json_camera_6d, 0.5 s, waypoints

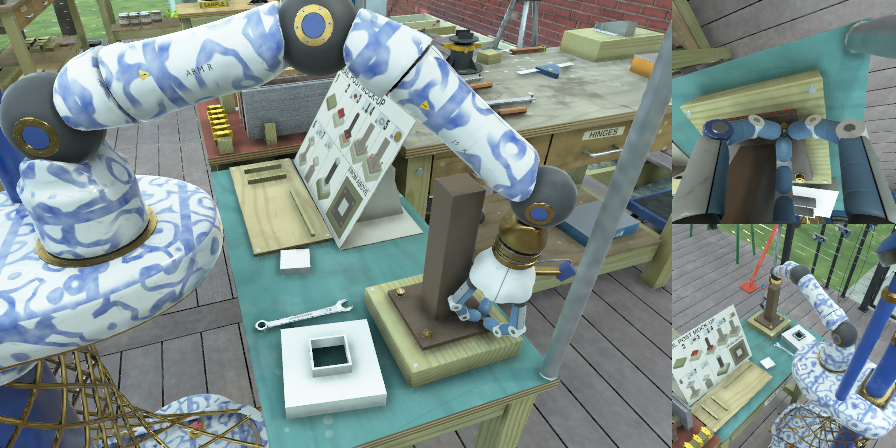R 228 149 715, -7 72 69, -45 59 -67, 9, tips 0 -12 133, 12 8 133, -10 6 132. Base. Camera 1349, -2 -82 -57
{"arm": {"position": [0.228, 0.149, 0.715], "rotation": [0.893, 0.354, -0.279, -0.445, 0.593, -0.671], "gripper": 0.009, "thumb": [0.000, -0.012, 0.133], "index": [0.012, 0.008, 0.133], "middle": [-0.010, 0.006, 0.132]}, "base": [0.000, 0.000, 0.000]}

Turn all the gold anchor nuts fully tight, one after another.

{"arm": {"position": [0.229, 0.149, 0.716], "rotation": [0.892, 0.355, -0.280, -0.446, 0.593, -0.670], "gripper": 0.021, "thumb": [0.000, -0.018, 0.133], "index": [0.016, 0.010, 0.133], "middle": [-0.015, 0.009, 0.133]}, "base": [0.000, 0.000, 0.000]}
